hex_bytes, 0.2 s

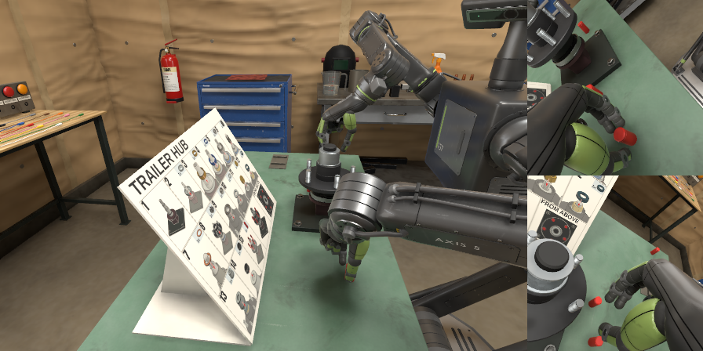R 184 268 737, 1 100 1, -94 1 35, 25, tips 15 27 124, 24 67 126, 7 67 125, -10 41 62, -22 40 56. L 149 391 424, 1 100 0, -15 0 -99, 26, tips 15 -26 124, 23 -67 125, 6 -67 125, -10 -40 66, -21 -39 60. Base. Camera 423, -1 43 90, 100 2 0

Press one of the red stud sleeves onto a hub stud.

68A7EC9B78177EB87DBBC8008008008008008008008008008008008007FA7FE80D7FE805803800800800BB3800800800800800800800800800800800800800800800800800800
